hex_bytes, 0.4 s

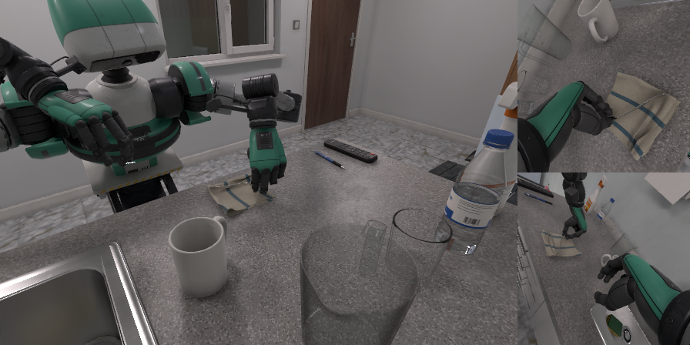R -269 223 466, 19 98 -6, 94 -20 -28, 26, tips 15 26 124, 24 67 126, 6 67 125, -10 41 66, -21 39 59. L -6 345 551, -2 98 21, -10 -21 97, 1, tips 14 -31 125, 24 -46 124, 6 -48 125, -10 -42 58, -21 -41 52. Camera 1282, -1 49 87, 100 2 0

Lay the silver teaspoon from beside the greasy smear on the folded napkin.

800800800800800800BBA8008008008008008008008008008008008008008008007FE79D7A2800800800EE17FE8268028047DF8148017D77FF800800800800800800
